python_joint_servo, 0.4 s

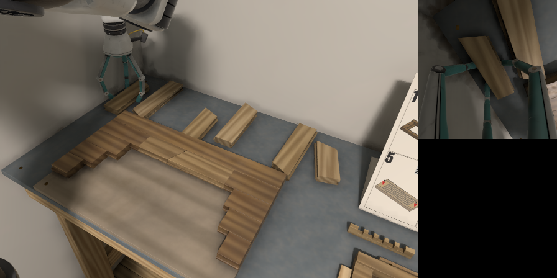R joints 65 1 -72 27 -117 75 15, 670 7 13, 0 0 -100, -98 -19 0, 64, tips 0 -34 198, 38 23 201, -32 18 199. Torso joints 491. Base. Camera -146 -335 563, 76 7 -65, 12 -99 3
arm.servo_j([1.140, 0.010, -1.249, 0.470, -2.046, 1.318, 0.261])
arm.gripper.move(0.064)
arm.move_thumb(0.000, -0.034, 0.198)
arm.move_index(0.038, 0.023, 0.201)
arm.move_middle(-0.032, 0.018, 0.199)
torso.move(0.491)
base.move(0.000, 0.000, 0.000)

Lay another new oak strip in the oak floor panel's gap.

arm.servo_j([1.146, 0.036, -1.252, 0.528, -2.043, 1.342, 0.288])
arm.gripper.move(0.049)
arm.move_thumb(0.000, -0.026, 0.198)
arm.move_index(0.020, 0.011, 0.197)
arm.move_middle(-0.019, 0.020, 0.197)
